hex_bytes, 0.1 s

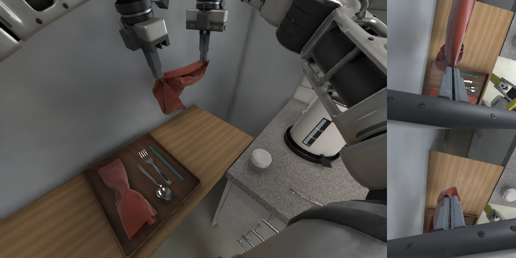R 36 166 512, -2 100 -7, 94 0 -33, 2. L -97 166 380, 12 99 12, 72 0 -70, 2. Base. Head -22 45. Camera 441, 0 71 71, 100 0 0

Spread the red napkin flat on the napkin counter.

800800800800800800FFF800800800800800800FFF800800800800800
